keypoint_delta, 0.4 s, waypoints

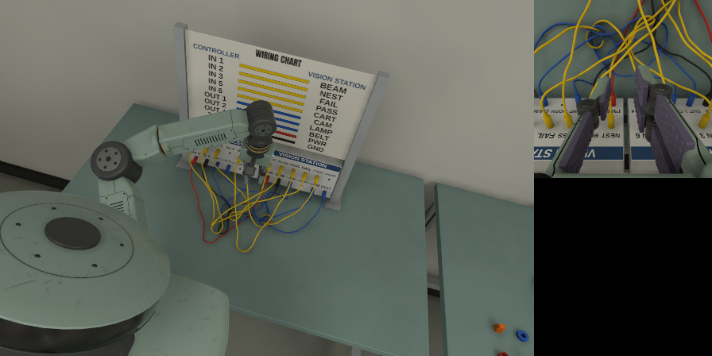R 63 843 740, 3 99 12, -97 0 25, 25. Base. Camera 1041, 9 75 66, 99 -12 0

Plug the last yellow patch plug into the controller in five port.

done
